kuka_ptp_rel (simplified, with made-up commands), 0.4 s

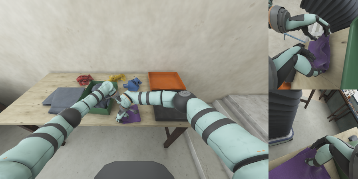R joints 79 14 -89 68 -102 66 110, 421 68 834, 14 -26 -95, -43 85 -30, 33, tips 13 16 104, 18 62 105, 3 62 105. L joints 58 21 -42 46 122 -97 -81, 527 81 835, 13 -17 -98, 58 81 -6, 34, tips 13 -16 105, 18 -62 106, 4 -62 105. Torso joints 293. Base. Head 0 40. Camera 117 0 1429, 71 0 -70, 0 -100 0

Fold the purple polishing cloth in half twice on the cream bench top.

R: PTP_REL {A1 -0.47, A2 0.82, A3 1.76, A4 2.19, A5 0.94, A6 -0.72, A7 0.70}
L: PTP_REL {A1 -0.69, A2 3.17, A3 -0.19, A4 5.98, A5 -1.60, A6 1.89, A7 5.07}
L: GRIP(33.9)
